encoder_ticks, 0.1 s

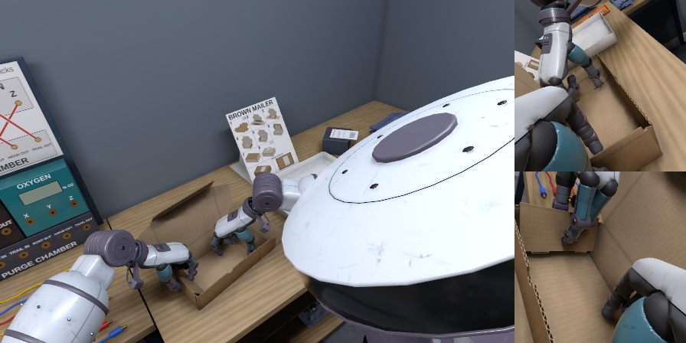R joints 68 42 -50 113 57 -68 5, 667 -76 22, 1 0 -100, 65 76 1, 50, tips 20 9 153, 21 105 154, 9 54 91. L joints 79 49 -59 109 87 -67 -31, 641 108 54, 0 0 -100, -16 99 0, 7, tips 23 -45 154, 23 -89 155, 9 -55 82. Torso joints 453. Base. Camera 16 202 808, 70 -42 -57, -56 -82 -9
2826,2530,1474,3336,2693,1276,2108,50,20,9,153,21,105,154,9,54,91,2946,2603,1382,3291,3034,1291,1696,7,23,-45,154,23,-89,155,9,-55,82,453,0,0,2048

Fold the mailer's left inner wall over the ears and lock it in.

2813,2530,1468,3326,2685,1292,2099,47,21,12,154,21,104,155,9,54,91,2950,2600,1382,3286,3036,1288,1696,23,21,-30,153,21,-101,155,9,-54,88,452,0,0,2048
